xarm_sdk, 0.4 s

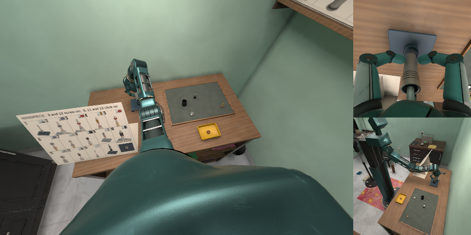R 670 22 899, 0 -1 -100, -50 -87 1, 31, tips 0 -25 136, 20 11 135, -21 12 136. Base. Camera 98 -25 1493, 48 -19 -86, -36 -93 0
arm.set_servo_cartesian([670.1, 22.5, 898.5, 179.7, -0.4, -30.1])
arm.set_gripper_position(181)
arm.move_thumb(0.0, -25.1, 135.6)
arm.move_index(19.9, 11.5, 135.4)
arm.move_middle(-20.8, 12.0, 135.8)
base.move(0.0, 0.0, 0.0)

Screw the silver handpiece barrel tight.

arm.set_servo_cartesian([670.0, 23.3, 898.2, 179.8, -0.1, -4.7])
arm.set_gripper_position(132)
arm.move_thumb(0.0, -19.7, 136.5)
arm.move_index(17.4, 9.8, 136.5)
arm.move_middle(-17.8, 10.0, 136.8)
base.move(0.0, 0.2, 0.0)
